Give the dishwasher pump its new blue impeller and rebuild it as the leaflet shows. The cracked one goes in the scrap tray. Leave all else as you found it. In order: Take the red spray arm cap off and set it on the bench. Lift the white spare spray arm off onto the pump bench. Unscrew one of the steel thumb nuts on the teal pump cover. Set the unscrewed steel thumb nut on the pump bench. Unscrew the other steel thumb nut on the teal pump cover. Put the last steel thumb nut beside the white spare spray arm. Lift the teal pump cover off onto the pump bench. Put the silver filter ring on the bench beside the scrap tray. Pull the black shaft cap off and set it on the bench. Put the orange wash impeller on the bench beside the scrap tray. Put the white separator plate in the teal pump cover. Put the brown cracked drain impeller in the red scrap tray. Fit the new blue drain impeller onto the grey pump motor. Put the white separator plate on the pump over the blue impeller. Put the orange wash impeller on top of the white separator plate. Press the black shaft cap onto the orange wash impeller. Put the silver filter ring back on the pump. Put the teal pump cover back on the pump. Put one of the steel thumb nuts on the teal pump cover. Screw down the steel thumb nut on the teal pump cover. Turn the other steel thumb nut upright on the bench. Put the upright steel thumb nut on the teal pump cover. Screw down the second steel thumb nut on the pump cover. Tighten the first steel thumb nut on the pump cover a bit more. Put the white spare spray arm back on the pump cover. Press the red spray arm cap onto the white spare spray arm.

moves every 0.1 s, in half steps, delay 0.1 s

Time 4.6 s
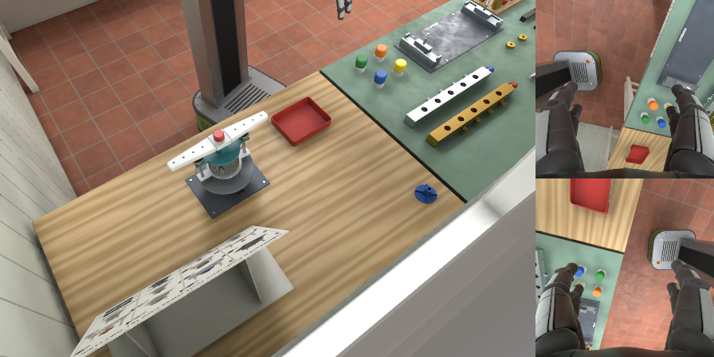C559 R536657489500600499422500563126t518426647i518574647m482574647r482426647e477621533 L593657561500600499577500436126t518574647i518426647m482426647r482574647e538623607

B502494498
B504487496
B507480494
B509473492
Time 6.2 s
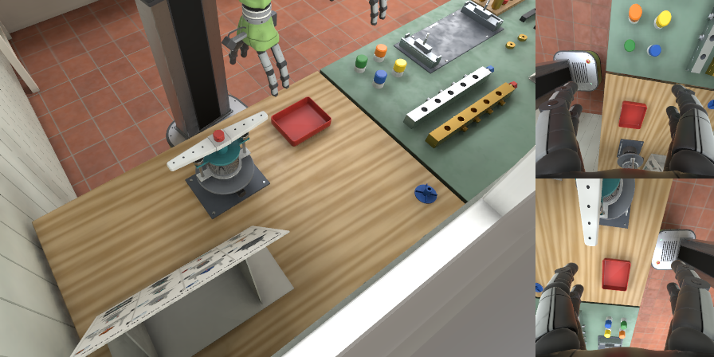C559 R487657413500600499432500573126t518426647i518574647m482574647r482426647e432621461 L553657476500600499567500426126t518574647i518426647m482426647r482574647e504623526

Re504502497 Le498482502 B519435481
B519437481
B518441482
B517445483
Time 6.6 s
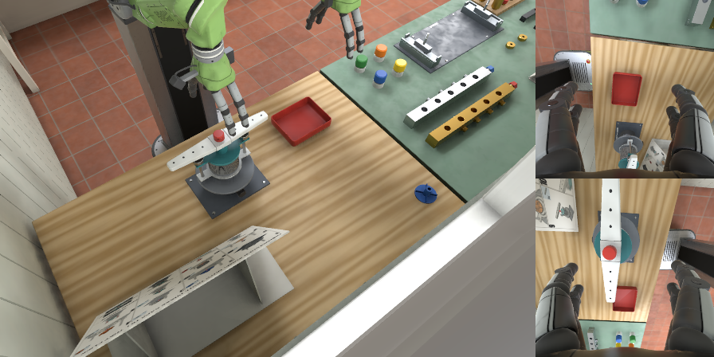C559 R464657385500600499436500577126t518426647i518574647m482574647r482426647e414621437 L535657445500600499563500422126t518574647i518426647m482426647r482574647e488620499

B516448485
B514453486
B512459488
B511465490
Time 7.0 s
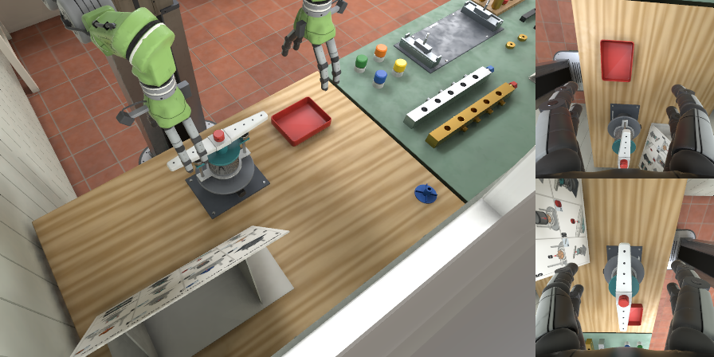C559 R446658364500600500440500580126t518426647i518574647m482574647r482426647e398621420 L519657421500600500559500419126t518574647i518426647m482426647r482574647e476620478

B509471492
B507478493
B505485495
B503492497
